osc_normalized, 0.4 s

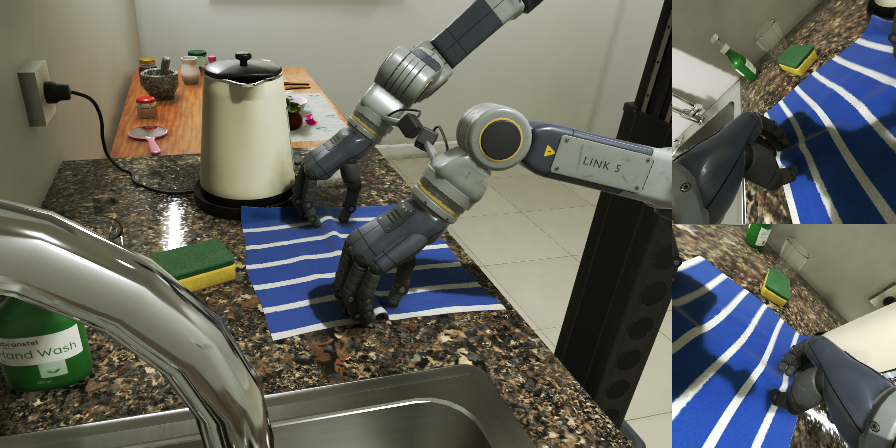R 560 71 15, -1 0 -100, 100 2 -1, 29, tips 15 23 124, 21 67 125, 4 67 125, -12 68 122, -28 66 109. L 556 291 15, 0 0 -100, -100 -2 0, 31, tips 15 -23 124, 21 -70 125, 4 -68 125, -12 -68 122, -28 -67 109. Camera 745 806 413, -23 -85 -48, -97 24 3

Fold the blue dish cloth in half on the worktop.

[-0.001, -0.001, -0.006, 0.000, 0.000, 0.000, 0.66, 0.001, 0.027, 0.000, 0.000, -0.046, 0.001, 0.000, -0.038, 0.001, 0.000, -0.039, 0.000, -0.001, -0.033, 0.000, 0.003, -0.004, -0.001, 0.000, 0.000, 0.000, 0.58, 0.000, -0.028, 0.001, 0.000, 0.029, 0.000, 0.000, 0.030, 0.000, 0.000, 0.039, 0.000, -0.001, 0.033, 0.000]
